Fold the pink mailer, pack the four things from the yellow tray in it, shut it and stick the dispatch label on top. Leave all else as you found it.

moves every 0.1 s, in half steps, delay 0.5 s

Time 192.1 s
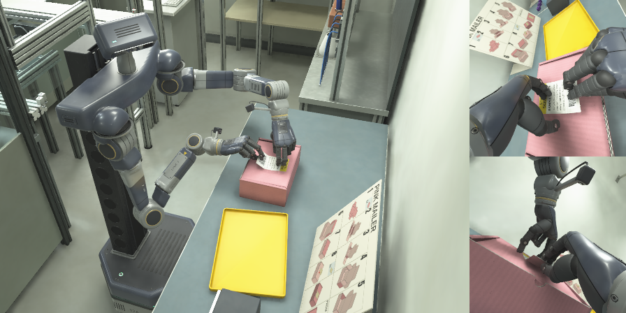C541 R526756541581553475550415484000t515539623i524551625m506551625r490543556l478542551e427795509 L542758543501600506481495598051t515487624i524421625m506420625r490460566l479461560e514731633

R500494498t499485500i500511500r500498506l500499504 Li501490501
R496494499t498488500m500505500r500499504l501498504 Lm500493502
R484494503l500499504 Lm500493503
R475494505r500500502l501499504
R467494509r500500502l500501503 Li501489501
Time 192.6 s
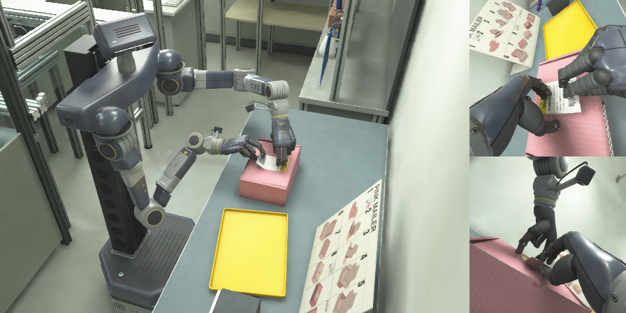C541 R527755540581553475550415484013t516532624i524559625m506560625r490542557l478541551e428795509 L542758543501600506482495598051t515487624i524421625m506420625r490460566l479461560e514731633

R464492512t496495500r500500502l501500502e492502502 Li501488501m500491503
R460488515t495494500r500500502
R466490512r500500502 Li500489501
Rt496497499r500500502 Lm500491502
Rt500505500 Li499492500m500492502
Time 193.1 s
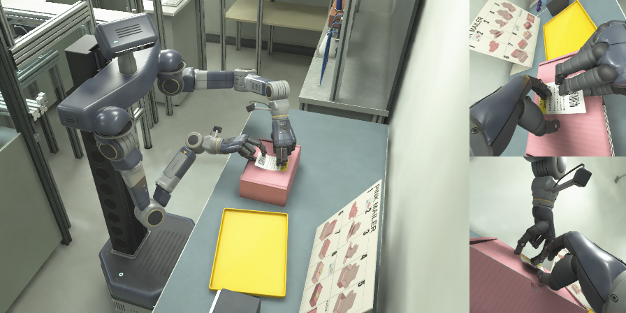C541 R526754540581553474550415484029t518523624i524567626m506567625r490540562l479539558e427795509 L543758542501600506482495598050t515487624i524422625m506421625r490460566l479461560e514731633

Rt502508500 Li499494500
Rt502508500 Li499495500m500495502
hold
Rt501502500 Li499496499m500495501
R505504497
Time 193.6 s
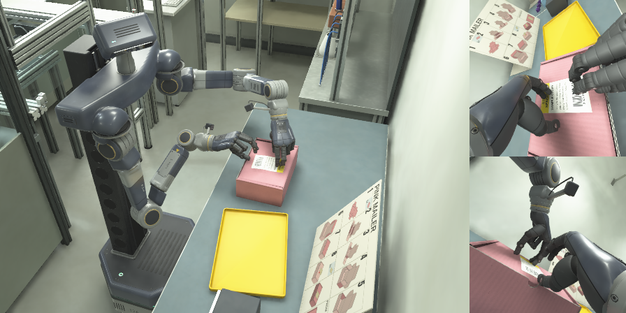C541 R519753543581552475550415484033t512519624i524567626m506567625r490540566l479539560e425796510 L542757543501600505482495598055t515487624i525416626m507418626r490460566l479461560e514731633

Li498496499
Li498497500
Li498497501
Li498498501
R499498496t500496500i500505500m500505500 L506528509
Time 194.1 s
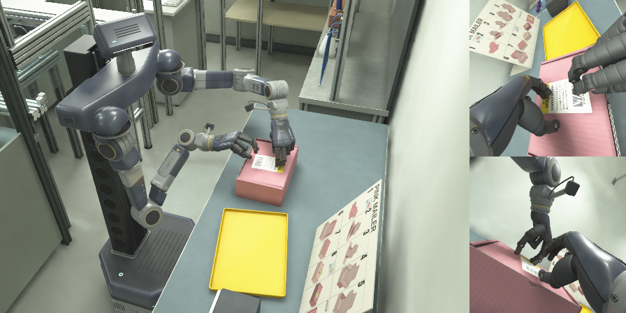C541 R519753543581553475550415484026t515526624i524567626m506567625r490540566l479539560e425796510 L542757542501600505482495598054t515487624i524417626m506419625r490460566l479461560e514731633

R484476483500502500500t500487500i500513500m500513500 L515518523511500502500
R468458464500504500500 L519508539511502502500i498499501m500495502
R472466438500504502500i500508500m500508500 L495508544i498503500m499498502
R486482415 L461510539i500504500m498502502
R488486404 L437512532i501503499m499507501e490506537
R487488403 L429514523i502502500m500509501e491502533
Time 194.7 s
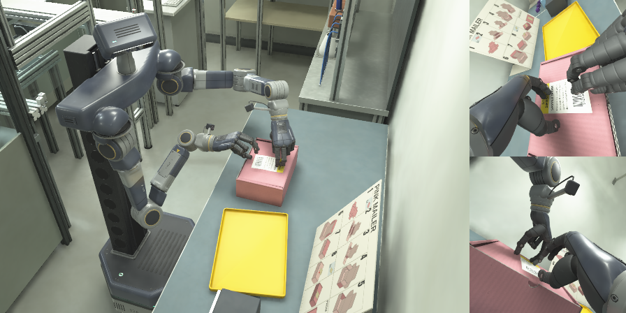C541 R519752542581553475550415484030t515524624i524569626m506570625r490540566l479539560e425796510 L542757543501600506483495598055t515487624i524416625m507418625r490460566l479461560e514732633

R489490402 L428514518i501501500m501509500
R491490402 L435512510m501507500
R491490402 L464510487m502504500
R489490410 L499508465
R492494442 L529506465
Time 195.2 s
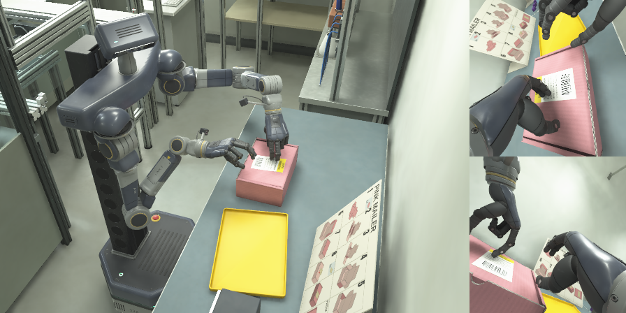C541 R513745518580553473551416483052t515514624i524580626m506580625r490540566l479539560e411798513 L533757552502600508483493598055t515487624i523419625m505415626r490460566l479461560e512733643

L554506476m501497501
L566506484i500495500m501496501e508490470
R501500504 L566506484i500495500m500495501e507488468
L551506473i500495500m500494501e508490459
L527506463m499493501e507492458
